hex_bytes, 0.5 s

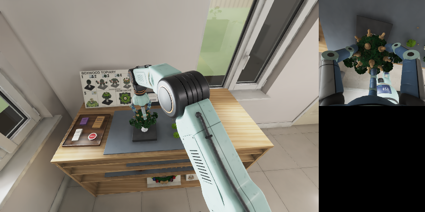R -101 552 551, 0 100 0, 97 0 -24, 73, tips 0 -45 146, 39 19 146, -36 27 145. Base. Head -20 42. Camera 1526, 0 67 74, 100 0 0

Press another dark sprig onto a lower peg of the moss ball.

8007F8808809800A3166680D70581B8F292A8496A5849839800800800800800
